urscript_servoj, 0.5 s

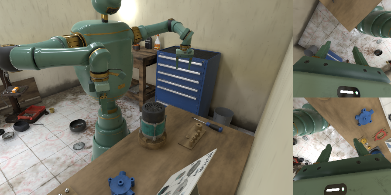R joints 103 70 -96 119 131 -112 25, 388 -331 313, -1 -1 -100, 87 -50 0, 70. L joints 126 68 -123 116 129 -101 16, 394 348 312, -1 2 -100, -86 -51 0, 70. Torso joints 415. Base. Camera 899 -696 676, -54 70 -47, 78 62 1
servoj([1.8000, 1.2199, -1.6724, 2.0700, 2.2849, -1.9632, 0.4412]) # right
rq_move(93) # right
servoj([2.1925, 1.1918, -2.1453, 2.0309, 2.2586, -1.7546, 0.2770]) # left
rq_move(92) # left
set_torso([0.415])
set_base([0.000, 0.000, 0.0000])

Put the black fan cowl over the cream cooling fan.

halt
